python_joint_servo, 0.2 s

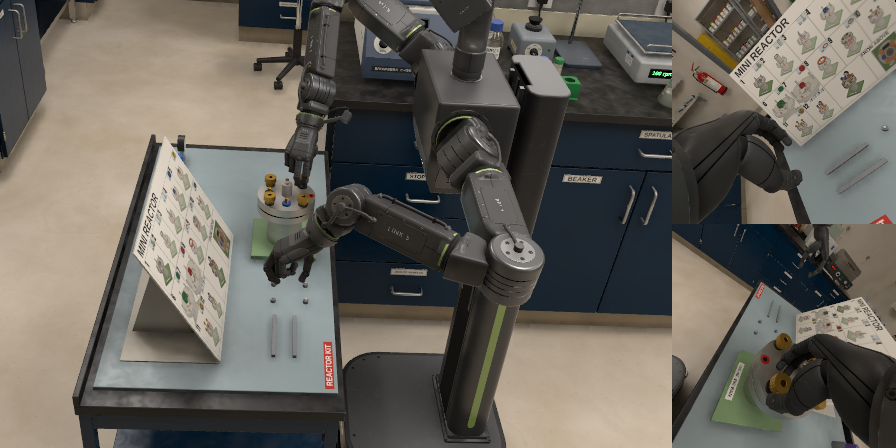R joints 127 30 -140 132 66 -15 41, 373 -34 171, 0 -1 -100, 31 95 -1, 31, tips 12 17 105, 20 61 105, 6 61 105, -8 34 55, -18 32 50. L joints 125 101 -122 132 65 -65 37, 408 372 206, 0 0 -100, -100 0 0, 33, tips 12 -17 104, 20 -62 106, 5 -62 105, -8 -34 55, -18 -33 50. Torso joints 730. Base. Camera 452 1534 1146, -8 -82 -57, -100 4 8
right.servo_j([2.215, 0.528, -2.440, 2.308, 1.150, -0.267, 0.722])
right.gripper.move(0.031)
right.move_thumb(0.012, 0.017, 0.105)
right.move_index(0.020, 0.061, 0.105)
right.move_middle(0.006, 0.061, 0.105)
right.move_ring(-0.008, 0.034, 0.055)
right.move_little(-0.018, 0.032, 0.050)
left.servo_j([2.175, 1.765, -2.134, 2.311, 1.139, -1.132, 0.639])
left.gripper.move(0.033)
left.move_thumb(0.012, -0.017, 0.104)
left.move_index(0.020, -0.062, 0.106)
left.move_middle(0.005, -0.062, 0.105)
left.move_ring(-0.008, -0.034, 0.055)
left.move_little(-0.018, -0.033, 0.050)
torso.move(0.730)
base.move(0.000, 0.000, 0.000)

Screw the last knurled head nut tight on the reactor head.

right.servo_j([2.252, 0.478, -2.501, 2.258, 1.688, -0.144, 0.088])
right.gripper.move(0.032)
right.move_middle(0.006, 0.062, 0.105)
right.move_ring(-0.008, 0.034, 0.056)
left.servo_j([2.174, 1.764, -2.136, 2.311, 1.136, -1.130, 0.641])
left.gripper.move(0.032)
left.move_thumb(0.012, -0.016, 0.104)
torso.move(0.731)
